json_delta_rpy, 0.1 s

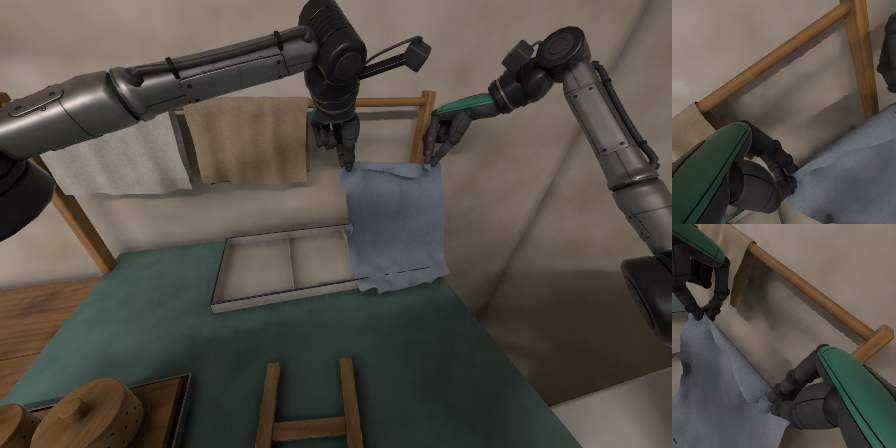R 614 -255 270, 2 25 -97, 84 52 15, 0, tips 15 40 125, 24 49 125, 6 52 125, -10 43 56, -22 42 51. L 593 -77 269, 13 -15 -98, -99 -3 -13, 0, tips 16 -41 123, 24 -53 125, 6 -53 124, -10 -43 56, -22 -42 51. Base. Head -6 26. Camera 150 -9 422, 83 -9 -55, -10 -100 1

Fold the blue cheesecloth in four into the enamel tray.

{"right": {"position": {"x": 2.0, "y": 0.3, "z": -1.7}, "rotation": {"roll": 0.1, "pitch": 0.0, "yaw": 0.1}}, "left": {"position": {"x": 2.0, "y": 0.2, "z": -1.8}, "rotation": {"roll": 0.1, "pitch": -0.3, "yaw": -0.1}}}
